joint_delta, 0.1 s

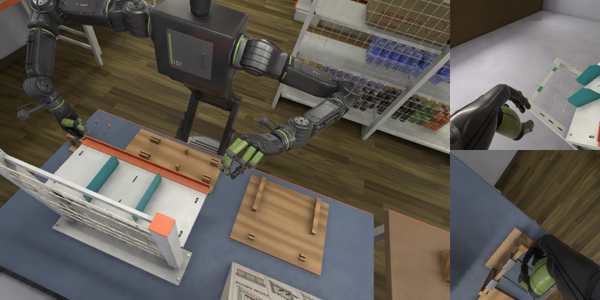R joints 85 78 -111 103 107 -56 104, 380 -309 841, -1 87 -50, 1 -50 -87, 0, tips 18 37 107, 19 53 108, 7 43 67, -10 40 59, -21 39 54. L joints 135 102 -133 129 162 -5 -98, 458 282 1143, 83 -30 -48, -27 53 -80, 22, tips 15 -28 124, 24 -65 126, 6 -65 125, -10 -40 66, -21 -39 59. Torso joints 414. Base. Camera 734 313 1632, -55 -11 -83, -36 93 11

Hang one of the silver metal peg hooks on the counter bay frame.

R502501502501500496501500t501505497i501495497m500500498r500501498l500501499 L500500500500500500500501t500500500i500500500m500500500r500500500l500500500 B500500500
